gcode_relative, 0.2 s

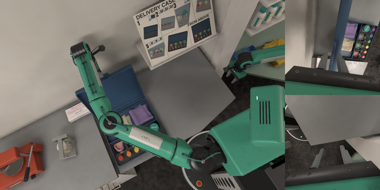R 416 -240 106, 0 14 -99, 100 0 0, 45. L 699 486 396, -11 -9 -99, -99 0 11, 26. Base. Camera 55 383 1365, 39 -5 -92, -43 -89 -14

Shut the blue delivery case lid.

T1 G91 G1 X0.0 Y0.3 Z0.1
T2 G91 G1 X-1.7 Y-0.6 Z-14.4
